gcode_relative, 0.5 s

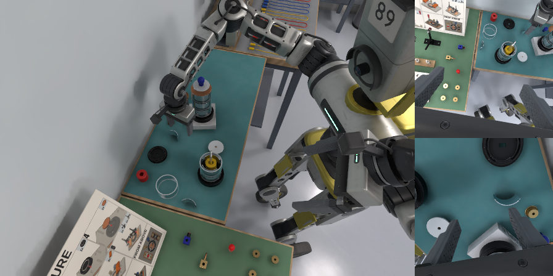R 495 -216 113, -2 0 -100, 72 -69 -1, 70. L 291 170 426, 50 -32 -80, -54 -84 0, 110. Base. Camera 511 325 867, -11 -53 -84, -98 21 -1

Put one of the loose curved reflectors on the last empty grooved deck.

T1 G91 G1 X28.0 Y-30.1 Z-47.6 A-8.3 B7.9 C-11.6 S69.7
